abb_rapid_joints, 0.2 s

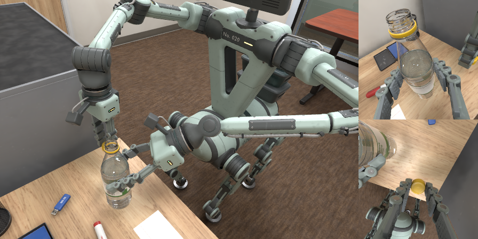R joints 107 2 -110 50 -64 87 -145, 671 18 97, 0 0 -100, 17 -99 0, 30. L joints 105 52 -113 105 -128 25 -129, 711 130 112, 74 -44 -50, -51 -86 0, 59. Torso joints 228. Camera 861 463 581, -55 -53 -65, -74 67 7
T_ROB_R: MoveAbsJ [107.0,1.7,-110.2,49.7,-64.3,86.7,-145.5], vmax, fine, tool0;
T_ROB_R: g_MoveTo 30.0;
T_ROB_L: MoveAbsJ [104.9,52.3,-112.9,105.1,-127.5,24.9,-129.3], vmax, fine, tool0;
T_ROB_L: g_MoveTo 59.1;
Set_torso [228.4];

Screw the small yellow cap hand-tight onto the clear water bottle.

T_ROB_R: MoveAbsJ [110.2,0.0,-108.1,45.2,-63.1,92.2,-147.3], vmax, fine, tool0;
T_ROB_R: g_MoveTo 0.4;
T_ROB_L: MoveAbsJ [104.8,52.5,-112.3,106.3,-128.3,26.0,-128.3], vmax, fine, tool0;
T_ROB_L: g_MoveTo 53.1;
